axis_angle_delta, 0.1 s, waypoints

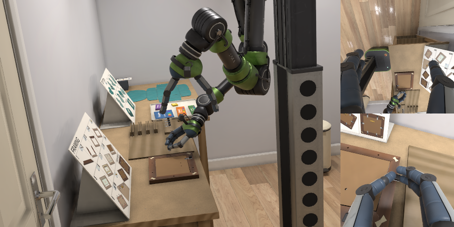R 412 -60 859, 85 5 -53, 21 -95 24, 3, tips 0 -11 145, 12 7 145, -12 11 147. L 358 497 1172, 2 2 -100, 99 -14 2, 126, tips 0 75 145, 12 -74 147, -12 -74 147. Base. Camera 447 1669 1502, -3 -96 -28, -99 6 -11

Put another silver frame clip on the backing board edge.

right position: -0.2 1.1 -0.5; rotation: 0.76 -0.51 -0.40 1.2; gripper: 0.0; thumb: 0.0 0.2 0.0; index: 0.0 0.1 0.1; middle: 0.0 -0.5 -0.2
left position: 0.0 0.0 0.0; rotation: 0.13 -0.12 -0.99 0.5
base: 0.0 0.0 0.0
